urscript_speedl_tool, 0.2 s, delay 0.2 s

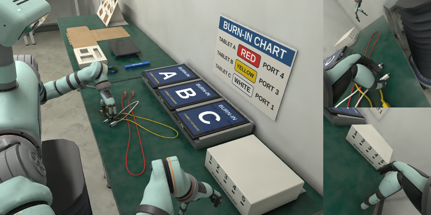R 99 616 417, 0 100 0, 93 1 36, 81, tips 13 -10 103, 18 89 104, 3 89 105. L -234 693 917, -12 98 -13, -71 0 70, 23, tips 13 -21 105, 18 -56 105, 4 -57 105. Base. Camera 720, 0 58 82, 100 0 0

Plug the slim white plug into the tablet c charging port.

speedl(in_tool([0.000, 0.000, 0.000, 0.00, 0.00, 0.00]), a=5) # right
rq_move(0) # right
set_thumb([0.000, 0.000, 0.000]) # right
set_index([0.000, 0.000, 0.000]) # right
set_middle([0.000, 0.000, 0.000]) # right
speedl(in_tool([-0.006, 0.001, 0.035, -0.01, 0.01, 0.04]), a=5) # left
rq_move(179) # left
set_thumb([0.000, 0.000, 0.000]) # left
set_index([0.000, 0.000, 0.000]) # left
set_middle([0.000, 0.000, 0.000]) # left
set_base([0.000, 0.000, 0.00])
